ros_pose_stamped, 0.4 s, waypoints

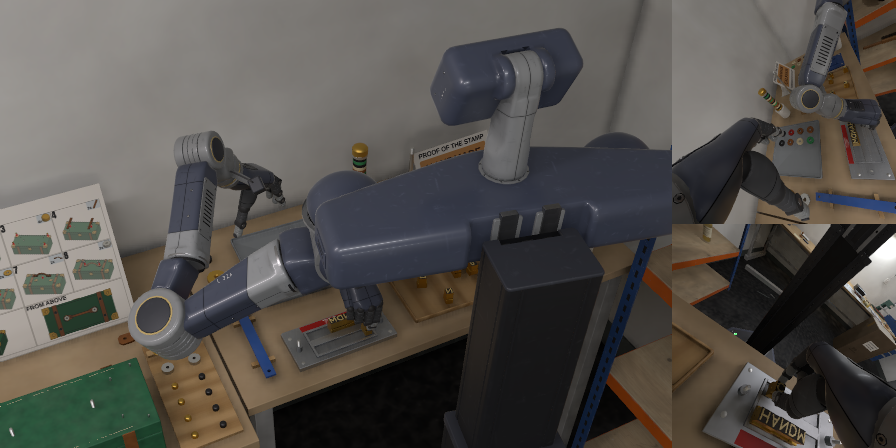R 316 105 853, 0 0 -100, -98 -21 0, 4, tips 15 33 125, 16 59 126, 7 45 63, -10 43 56, -22 41 51. L 403 302 1106, 0 0 -100, -63 78 0, 96, tips 15 12 123, 21 -106 124, 4 -106 125, -13 -107 122, -28 -104 102. Base. Camera -804 438 2147, 73 -17 -66, -23 -97 0
right_pose: {position: {x: 0.3157, y: 0.1054, z: 0.8530}, orientation: {x: 0.778, y: -0.628, z: 0.000, w: 0.001}}
right_gripper: {position: 0.0036}
right_thumb: {thumb_x: 0.0150, thumb_y: 0.0335, thumb_z: 0.1245}
right_index: {index_x: 0.0156, index_y: 0.0590, index_z: 0.1258}
right_middle: {middle_x: 0.0066, middle_y: 0.0452, middle_z: 0.0626}
right_ring: {ring_x: -0.0103, ring_y: 0.0429, ring_z: 0.0557}
right_little: {little_x: -0.0218, little_y: 0.0414, little_z: 0.0507}
left_pose: {position: {x: 0.4034, y: 0.3015, z: 1.1056}, orientation: {x: 0.332, y: -0.943, z: 0.000, w: 0.002}}
left_gripper: {position: 0.0960}
left_thumb: {thumb_x: 0.0150, thumb_y: 0.0120, thumb_z: 0.1231}
left_index: {index_x: 0.0211, index_y: -0.1057, index_z: 0.1242}
left_middle: {middle_x: 0.0040, middle_y: -0.1062, middle_z: 0.1253}
left_ring: {ring_x: -0.0126, ring_y: -0.1069, ring_z: 0.1215}
left_little: {little_x: -0.0282, little_y: -0.1044, little_z: 0.1022}
base: {forward: 0.0000, left: 0.0000, turn_left: 0.000}

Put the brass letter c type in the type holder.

right_pose: {position: {x: 0.3170, y: 0.1020, z: 0.8515}, orientation: {x: 0.775, y: -0.632, z: -0.009, w: 0.005}}
right_gripper: {position: 0.0000}
right_thumb: {thumb_x: 0.0168, thumb_y: 0.0492, thumb_z: 0.1195}
right_index: {index_x: 0.0184, index_y: 0.0445, index_z: 0.1202}
right_middle: {middle_x: 0.0065, middle_y: 0.0451, middle_z: 0.0624}
right_ring: {ring_x: -0.0105, ring_y: 0.0432, ring_z: 0.0555}
right_little: {little_x: -0.0214, little_y: 0.0414, little_z: 0.0507}
left_pose: {position: {x: 0.4035, y: 0.3012, z: 1.1057}, orientation: {x: 0.332, y: -0.943, z: 0.000, w: 0.003}}
base: {forward: 0.0000, left: 0.0001, turn_left: 0.000}
